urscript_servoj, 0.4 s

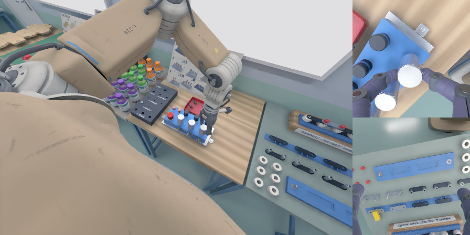R joints 132 2 136 76 52 51 101, 452 -433 274, 0 0 -100, 0 100 0, 126, tips 0 -74 146, 0 74 147. L joints 104 12 -127 102 -55 7 -129, 368 162 71, 0 1 -100, -60 -80 0, 26, tips 0 20 145, 0 -22 146. Torso joints 612. Base. Head 44 55. Camera 69 49 580, 41 40 -82, 70 -72 0
servoj([2.2989, 0.0428, 2.3810, 1.3300, 0.9064, 0.8877, 1.7670]) # right
rq_move(0) # right
set_thumb([0.000, -0.074, 0.146]) # right
set_index([0.000, 0.074, 0.147]) # right
servoj([1.8207, 0.2126, -2.2137, 1.7801, -0.9540, 0.1169, -2.2570]) # left
rq_move(203) # left
set_thumb([0.000, 0.020, 0.145]) # left
set_index([0.000, -0.022, 0.146]) # left
set_torso([0.612])
set_base([0.000, 0.000, 0.0000])
set_head([0.7691, 0.9615])

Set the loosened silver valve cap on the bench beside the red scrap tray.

servoj([1.8073, 0.2340, -2.1828, 1.7849, -0.9830, 0.1011, -2.0781]) # left
rq_move(234) # left
set_thumb([0.000, -0.014, 0.125]) # left
set_index([0.000, 0.028, 0.113]) # left
